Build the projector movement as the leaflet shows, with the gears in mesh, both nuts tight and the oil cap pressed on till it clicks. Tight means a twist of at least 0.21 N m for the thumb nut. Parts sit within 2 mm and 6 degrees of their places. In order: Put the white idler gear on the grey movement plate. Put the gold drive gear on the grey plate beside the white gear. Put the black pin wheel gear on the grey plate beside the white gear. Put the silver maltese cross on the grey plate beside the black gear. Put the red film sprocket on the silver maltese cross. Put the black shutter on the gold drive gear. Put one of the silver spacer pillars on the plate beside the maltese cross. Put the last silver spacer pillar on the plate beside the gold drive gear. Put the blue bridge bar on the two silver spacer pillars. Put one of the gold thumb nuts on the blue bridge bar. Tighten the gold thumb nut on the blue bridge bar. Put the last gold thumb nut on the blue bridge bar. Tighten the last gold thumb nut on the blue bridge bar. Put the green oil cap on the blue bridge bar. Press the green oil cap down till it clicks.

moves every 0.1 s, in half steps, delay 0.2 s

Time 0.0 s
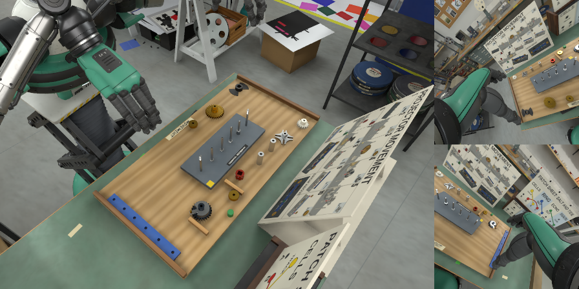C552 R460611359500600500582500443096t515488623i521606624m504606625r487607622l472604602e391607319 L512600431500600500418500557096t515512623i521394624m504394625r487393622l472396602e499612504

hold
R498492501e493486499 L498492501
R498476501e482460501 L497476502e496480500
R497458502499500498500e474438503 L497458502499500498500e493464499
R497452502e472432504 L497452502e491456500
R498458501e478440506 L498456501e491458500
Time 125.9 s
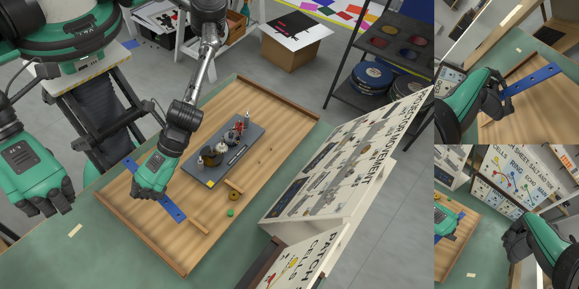C552 R439615311500600500571500430000t521544580i517548624m506544575r490540566l478538559e342596338 L465663344499600497572503569009t517471606i520436608m506456567r491460559l479460554e497605442

L572468568503572500500
L570474566503572500500
L570476566503572500500m500498499r500499499l500499499
L570478566503574500500
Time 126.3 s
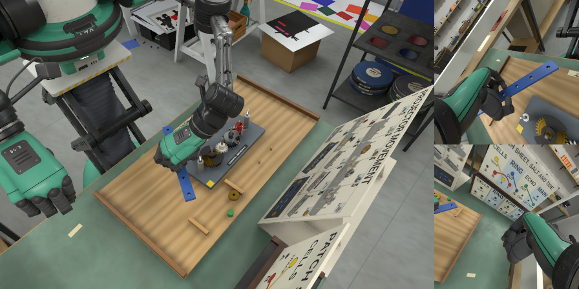C552 R440615311500600500571500430000t521544580i517548624m506544575r490540566l478538559e342596338 L480655358498600498597502525009t518471607i518436608m506456564r490459557l479459552e498604443

L569482565503574500500e480476475
L568488563502570499500e488478479
L562496560502564499500e494478489
L551508549503552497500e495478491
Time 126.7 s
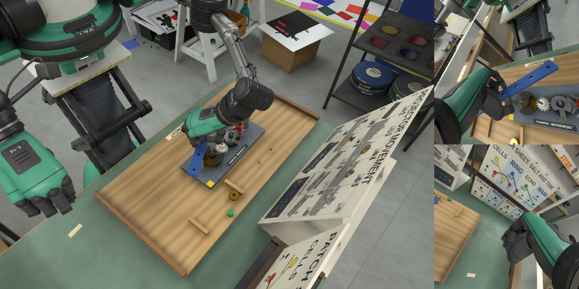C552 R440615311500600500571500430000t521544580i517548624m506544575r490540566l478538559e342596338 L495651371497600500596503473010t518471607i518436608m506455563r490458556l478458551e496601440

L535518533503536497500e495486494
L521518519503520500500e493498495
L508510509
L501502502502502499500
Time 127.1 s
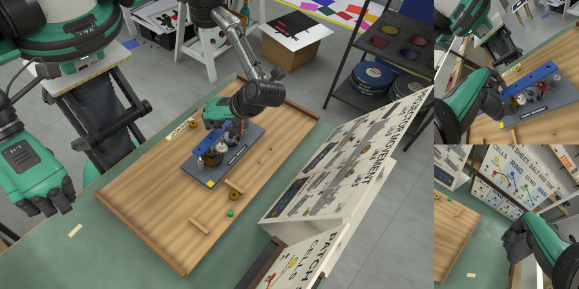C552 R440615311500600500571500430000t521544580i517548624m506544575r490540566l478538559e342596338 L505652381498600501580502440010t518471607i518436608m506455563r490458556l478458551e495597439

hold
hold
hold
hold
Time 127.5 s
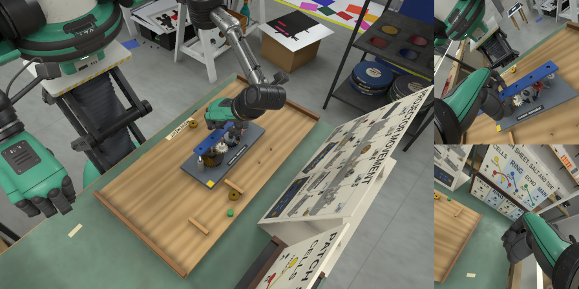C552 R440615311500600500571500430000t521544580i517548624m506544575r490540566l478538559e342596338 L506653382498600502578503437010t518471607i518436608m506455563r490458556l478458551e494597438

hold
L500504500503500497500
L499510498503502495500
L496514498505502493500
L496512498505502493500
L499510498
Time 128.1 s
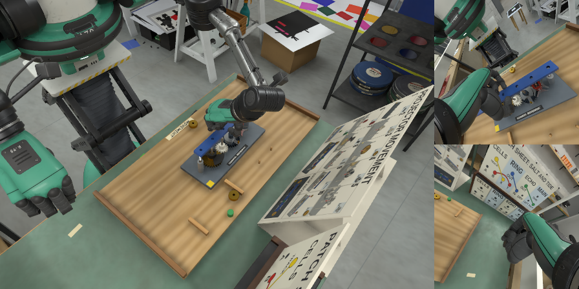C552 R440615311500600500571500430000t521544580i517548624m506544575r490540566l478538559e342596338 L507655382500600503577502437010t518471607i518436608m506455563r490458556l478458551e493598437

L500510500
L500510500
L500510500
L500506500
